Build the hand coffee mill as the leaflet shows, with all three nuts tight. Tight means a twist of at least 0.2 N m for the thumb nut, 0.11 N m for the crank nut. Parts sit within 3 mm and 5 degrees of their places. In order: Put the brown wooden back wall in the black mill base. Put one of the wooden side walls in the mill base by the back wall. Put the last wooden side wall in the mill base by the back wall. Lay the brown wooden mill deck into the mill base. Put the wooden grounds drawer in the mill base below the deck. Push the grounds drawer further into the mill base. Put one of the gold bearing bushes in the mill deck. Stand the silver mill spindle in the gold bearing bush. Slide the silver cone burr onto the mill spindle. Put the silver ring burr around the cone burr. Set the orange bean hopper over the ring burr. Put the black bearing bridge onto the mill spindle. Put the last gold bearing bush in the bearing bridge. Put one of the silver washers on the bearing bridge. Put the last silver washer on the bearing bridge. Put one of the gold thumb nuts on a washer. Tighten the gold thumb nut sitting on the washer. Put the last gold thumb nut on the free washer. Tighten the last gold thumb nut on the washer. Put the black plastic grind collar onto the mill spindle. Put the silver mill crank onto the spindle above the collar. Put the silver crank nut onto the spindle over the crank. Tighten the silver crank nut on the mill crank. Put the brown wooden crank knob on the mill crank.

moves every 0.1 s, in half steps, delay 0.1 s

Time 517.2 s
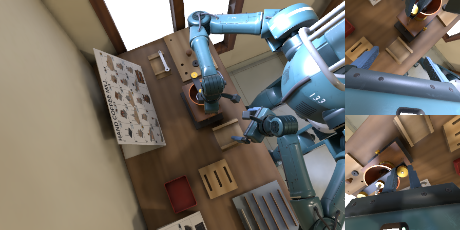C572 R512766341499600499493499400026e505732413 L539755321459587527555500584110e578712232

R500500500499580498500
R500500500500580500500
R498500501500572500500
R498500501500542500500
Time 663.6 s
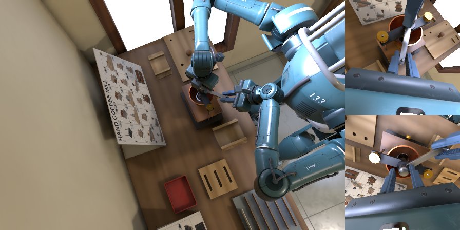C572 R505759359501600499586499449034e511715433 L524765352433570524533500594016e552718264

R500500500500404500500
R500498500500404500500
R500500500500404500500
R500500500500404500500
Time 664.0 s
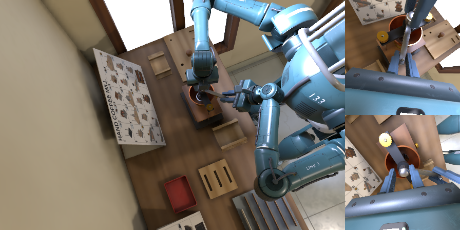C572 R505759359501600500598499519034e510716433 L524765352433570524533500594016e552718264

R499502498500406500500e500502500
R499502498500406500500
R500500500500404500500
R500500500500404500500
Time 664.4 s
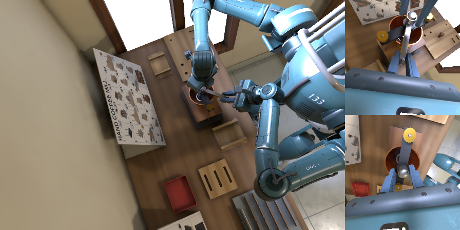C572 R505759359501600501562499579034e510717433 L525765352433570524533500594016e552719264

R500502500500404500500
R500500500500404500500e500502500
R500500500500404500500
R500502500500406500500
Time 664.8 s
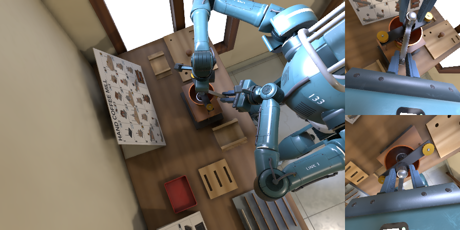C572 R505759360500600501494499600034e510719433 L524765352433570524533500594016e552718264

R500502500500406500500
R500500500500404500500
R500498500500406500500e500498500
R501500502500422500500
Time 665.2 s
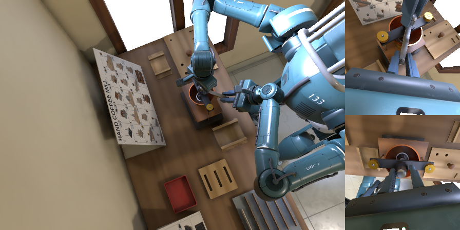C572 R505759360500600501429499571034e510721433 L524765352433570524533500594016e552719264

R499500503500442500500
R498500501500470500500
R499500498500490500500
hold
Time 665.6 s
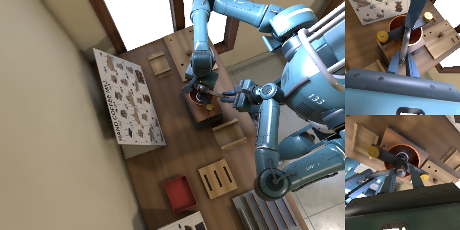C572 R505759360500600501409499542034e510721433 L524765352433570524533500594016e552719264

R500500500
R501500502501502502496
hold
R500500500500500500496
